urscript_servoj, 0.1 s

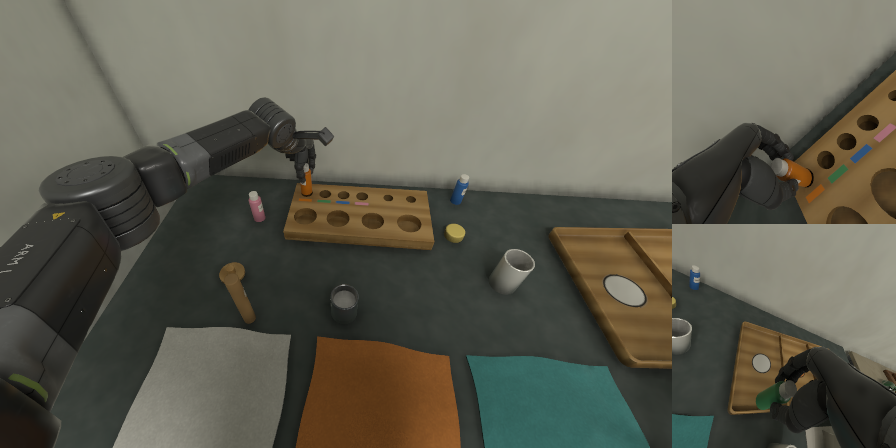R joints 89 111 -78 123 73 -67 40, 324 -517 233, 1 0 -100, 92 -40 0, 22, tips 15 27 124, 24 65 125, 7 64 125, -10 43 56, -22 42 51. L joints 82 20 -87 51 67 -50 29, 699 148 99, 0 -1 -100, -99 15 0, 22, tips 15 -26 124, 24 -64 126, 5 -63 125, -10 -43 55, -22 -42 51. Torso joints 301. Base. Head 6 46. Camera 89 6 590, 67 7 -74, 10 -100 -1
servoj([1.5606, 1.9291, -1.3680, 2.1490, 1.2762, -1.1746, 0.6926]) # right
rq_move(197) # right
set_thumb([0.015, 0.027, 0.124]) # right
set_index([0.024, 0.065, 0.125]) # right
set_middle([0.007, 0.064, 0.125]) # right
set_ring([-0.010, 0.043, 0.056]) # right
set_little([-0.022, 0.042, 0.051]) # right
servoj([1.4371, 0.3565, -1.5192, 0.8930, 1.1628, -0.8786, 0.5080]) # left
rq_move(197) # left
set_thumb([0.015, -0.026, 0.124]) # left
set_index([0.024, -0.064, 0.126]) # left
set_middle([0.005, -0.063, 0.125]) # left
set_ring([-0.010, -0.043, 0.055]) # left
set_little([-0.022, -0.042, 0.051]) # left
set_torso([0.301])
set_base([0.000, 0.000, 0.0000])
set_head([0.0981, 0.8000])

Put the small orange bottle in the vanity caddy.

rq_move(236) # right
set_thumb([0.018, 0.048, 0.118]) # right
set_index([0.022, 0.053, 0.121]) # right
set_middle([0.006, 0.055, 0.122]) # right
set_ring([-0.011, 0.043, 0.056]) # right
set_little([-0.021, 0.041, 0.051]) # right
servoj([1.4328, 0.3499, -1.5181, 0.8797, 1.1634, -0.8728, 0.5016]) # left
rq_move(236) # left
set_thumb([0.017, -0.046, 0.118]) # left
set_index([0.022, -0.053, 0.122]) # left
set_middle([0.005, -0.053, 0.121]) # left
set_ring([-0.010, -0.042, 0.056]) # left
set_little([-0.021, -0.041, 0.051]) # left
